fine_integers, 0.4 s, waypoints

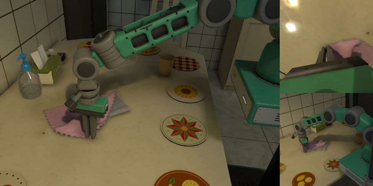R 663 196 775, 1 0 -100, 100 -9 1, 8. Camera 455 791 1357, 7 -83 -55, -99 -12 5
66339,19565,77485,23157,21206,92,811

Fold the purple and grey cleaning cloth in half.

66843,18702,79596,23764,20628,763,781
